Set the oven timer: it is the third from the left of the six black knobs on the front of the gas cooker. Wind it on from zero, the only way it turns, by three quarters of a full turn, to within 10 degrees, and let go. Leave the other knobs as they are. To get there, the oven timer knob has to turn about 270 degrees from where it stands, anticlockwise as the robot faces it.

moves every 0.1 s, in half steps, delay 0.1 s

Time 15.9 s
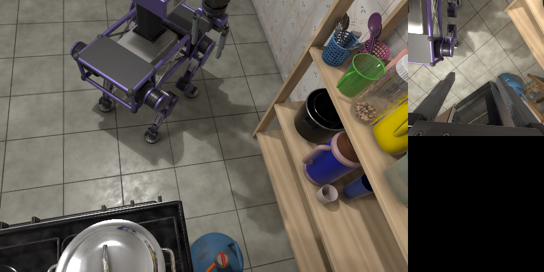C562 R525676419500600500584500445080e486560478

hold
R496502496498502500500
R490504490494506498500
R483508477486514496500
R473512463478522493500
R466516449472528491500
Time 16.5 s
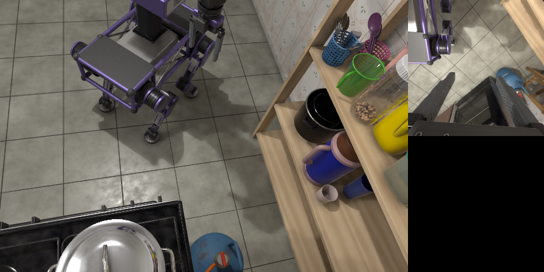C562 R522677415502600492579494439080e485560479

R456520436466534487500
R450526428465538481500
R445528420463540475500
R441530414465542471500
R439530412469542469500
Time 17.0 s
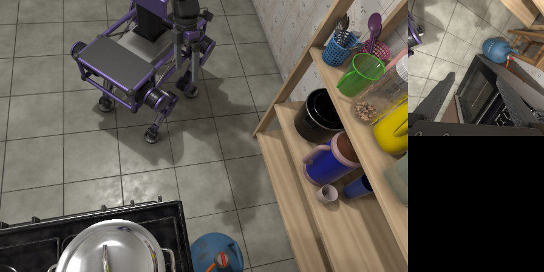C562 R509684396511591460551461423080e483560478

R437532412473542467500
R439532414477540465500
R439532416479536463500e419542419
R437532418481534459500e407552421
R437530418484534455500
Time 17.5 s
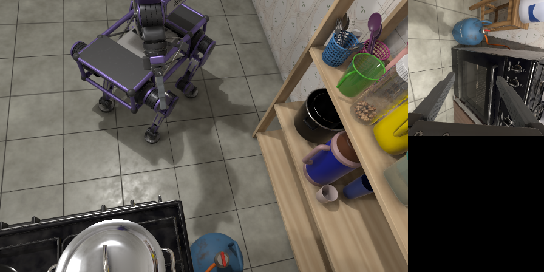C562 R493692373518575436504435424080e470568459

R435526416484532451500
R437522414484530449500
R439520414484530445500
R443520414484528443500e375606466
R441518416482526439500e377620478
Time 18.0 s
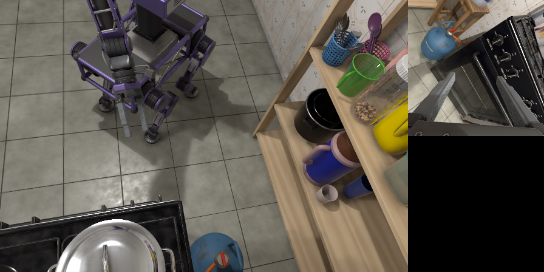C562 R476699350526554420452436440080e439588443

R443516416478524435500e380638488
R441514414476524433500
R447512414478524433500
R455508416480522437500
R467506425482518443500e484632495
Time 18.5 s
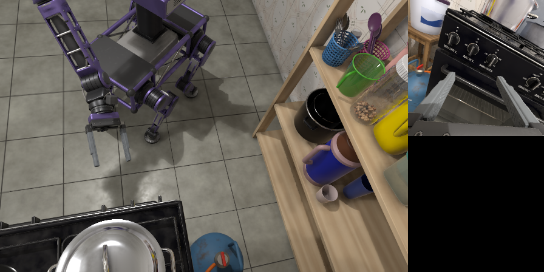C562 R461703327529521406411470466080e411625440

R478506435484516451500
R488504450487514464500
R495500466491510476500
R501500480496506488500
R500500492498502496500
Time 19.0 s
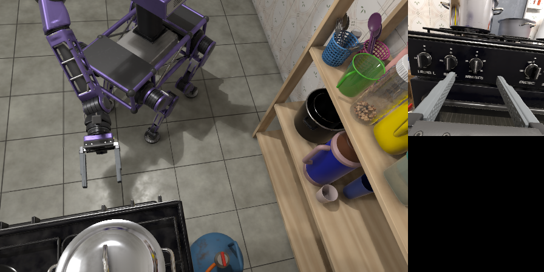C562 R457704313521501402402499479080e411650439

hold
hold
hold
R504502486500500500480
R509500472500500500460
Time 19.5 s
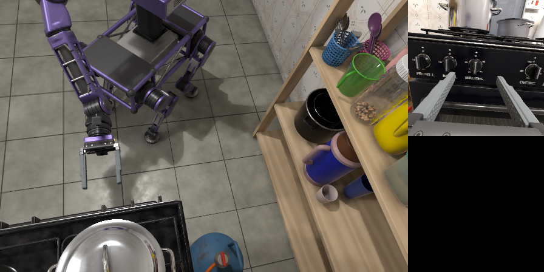C562 R457704313520500402402500480080e412651438

R511500460
R510500454500500500464
R512500454
R511500458502500500489
R511498464
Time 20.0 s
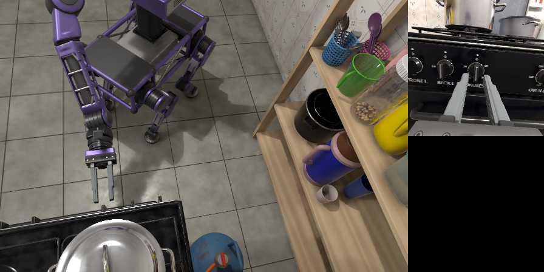C562 R460704301521500402402500479024e420656433

R509498470500500500496
R505500480
R502502488
hold
R500500498
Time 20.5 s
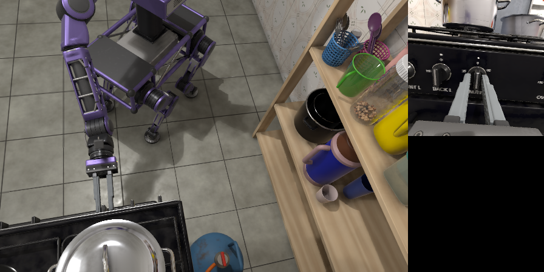C562 R461704295521500402402500479020e428658430

hold
R500500500500500500480
hold
hold
hold
hold
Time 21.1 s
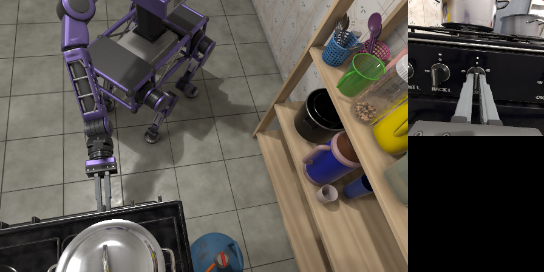C562 R461704295521500402402500479010e428659430

hold
R502500500495500516500
R502500500493500536500
R502500500488500556500
R502502500483498573500
R502502500481498589500
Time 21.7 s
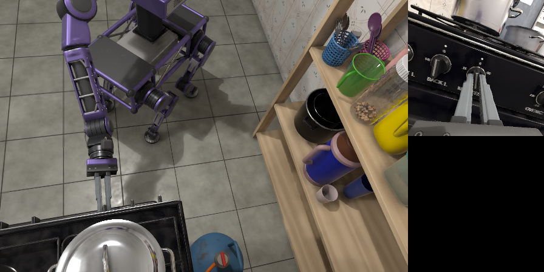C562 R461704295520500402407468481010e429657430

R502500500479500597500
R502500500479500599500
R502500500478500601500
R502500500478500601500
R500500500478500601500
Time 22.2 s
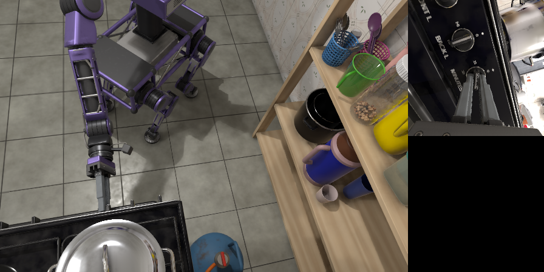C562 R461704295520500402470405494010e435651427

R500500500478500601500
R500500500478500601500
R500500500478500601500
R500500500478500601500
R500500500478500601500
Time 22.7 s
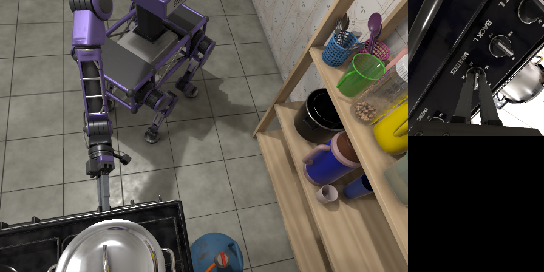C562 R461704295520500402560421513010e442647424

R500500500479500599500
R502500500479500599500
R502500500478500601500
R502500500478500601500
R502500500479500599500
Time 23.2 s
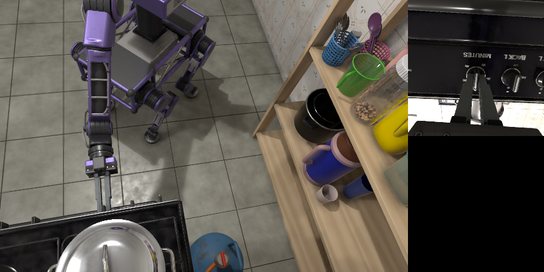C562 R461704295521500402598506520010e451645422

R502500500479500599500
R502500500479500599500
R502500500479500599500
R502500500479500599500
R502500500481500587500
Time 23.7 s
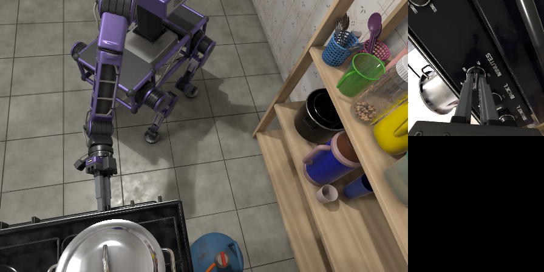C562 R461704295521500402552585511010e460645422

R502500500485500574500
R502500500488500554500
R502500502493500536500
R502500502495500518500
hold
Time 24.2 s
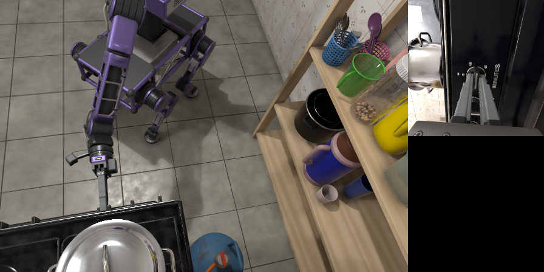C562 R461704295521500402500600500010e466647422

R502500502500500500500
hold
R500500500500500500500
hold
hold
hold
R500500500500500500518
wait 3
